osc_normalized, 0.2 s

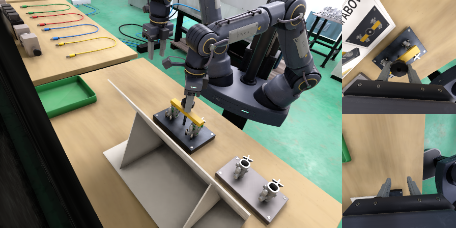R 377 -327 1023, 0 1 -100, -95 31 0, 44. L 506 -103 971, 0 0 -100, -89 -45 0, 44. Base. Camera 1045 100 1425, -67 -32 -67, -52 85 11

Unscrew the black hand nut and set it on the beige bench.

[0.000, 0.000, 0.000, 0.000, 0.000, 0.000, 0.20, 0.013, 0.031, 0.100, 0.001, 0.003, -0.178, 0.38, 0.000, 0.000, 0.000]
